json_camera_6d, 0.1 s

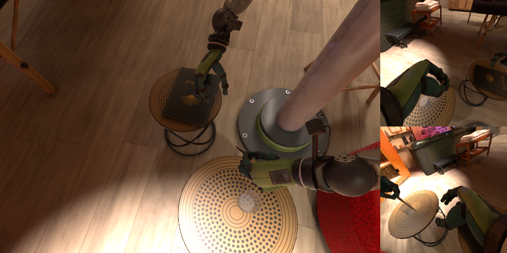R 82 -99 663, 36 88 30, -90 41 -13, 45, tips 15 17 124, 23 77 125, 7 77 125, -10 40 66, -22 39 59. L 160 80 562, -13 -18 97, 92 -39 5, 0, tips 16 -39 124, 24 -51 125, 6 -56 125, -10 -43 56, -22 -42 51. Camera 1247, -6 -39 -92
{"right": {"position": [0.082, -0.099, 0.663], "rotation": [0.234, 0.226, -0.946, -0.903, 0.412, -0.125], "gripper": 0.045, "thumb": [0.015, 0.017, 0.124], "index": [0.023, 0.077, 0.125], "middle": [0.007, 0.077, 0.125], "ring": [-0.010, 0.040, 0.066], "little": [-0.022, 0.039, 0.059]}, "left": {"position": [0.160, 0.080, 0.562], "rotation": [-0.371, -0.902, -0.219, 0.919, -0.390, 0.050], "gripper": 0.000, "thumb": [0.016, -0.039, 0.124], "index": [0.024, -0.051, 0.125], "middle": [0.006, -0.056, 0.125], "ring": [-0.010, -0.043, 0.056], "little": [-0.022, -0.042, 0.051]}}

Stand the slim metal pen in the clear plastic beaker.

{"right": {"position": [0.073, -0.117, 0.666], "rotation": [0.233, 0.224, -0.946, -0.902, 0.413, -0.125], "gripper": 0.045, "thumb": [0.015, 0.017, 0.124], "index": [0.023, 0.077, 0.125], "middle": [0.007, 0.076, 0.125], "ring": [-0.010, 0.040, 0.065], "little": [-0.021, 0.039, 0.059]}, "left": {"position": [0.171, 0.125, 0.543], "rotation": [-0.376, -0.913, -0.160, 0.919, -0.389, 0.060], "gripper": 0.000, "thumb": [0.013, -0.050, 0.120], "index": [0.023, -0.048, 0.124], "middle": [0.005, -0.048, 0.121], "ring": [-0.011, -0.044, 0.055], "little": [-0.022, -0.042, 0.051]}}
